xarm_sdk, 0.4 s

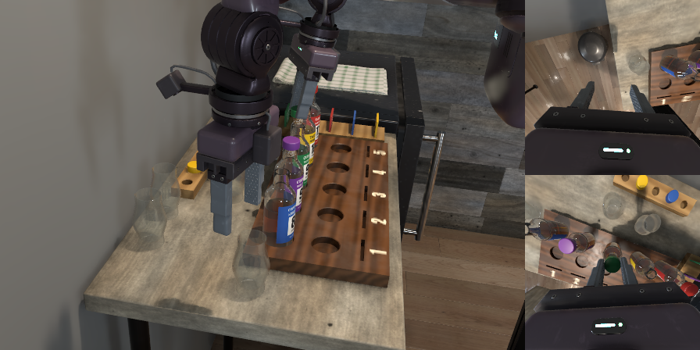R 449 -19 1045, 15 7 -99, 42 -91 0, 29. L 474 353 1056, 0 0 -100, -27 -96 0, 66. Base. Camera 351 894 1414, 15 -86 -49, -98 -19 4
right.set_servo_cartesian([449.0, -18.9, 1044.5, 179.9, -9.7, 25.1])
right.set_gripper_position(222)
left.set_servo_cartesian([473.5, 353.2, 1056.3, 179.9, -0.1, -15.5])
left.set_gripper_position(507)
base.move(0.0, 0.0, 0.0)

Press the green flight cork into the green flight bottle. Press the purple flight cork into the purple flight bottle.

right.set_servo_cartesian([448.6, -19.9, 1034.7, 179.9, -9.7, 25.2])
right.set_gripper_position(0)
left.set_servo_cartesian([473.6, 353.0, 1056.3, 179.9, -0.1, -15.5])
